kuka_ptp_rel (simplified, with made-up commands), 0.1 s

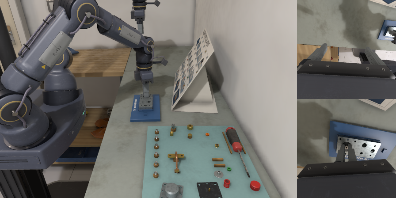R joints -43 61 -3 75 -14 58 35, 449 138 894, 0 0 -100, 26 -97 0, 9. L joints 12 11 -5 80 -18 83 -16, 423 416 1102, 0 0 -100, 0 -100 0, 110. Torso joints 505. Base. Camera 498 -761 1350, -4 88 -47, 100 2 -4

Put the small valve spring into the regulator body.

R: PTP_REL {A1 0.00, A2 0.08, A3 0.01, A4 -0.20, A5 0.03, A6 0.24, A7 -0.02}
R: GRIP(22.6)
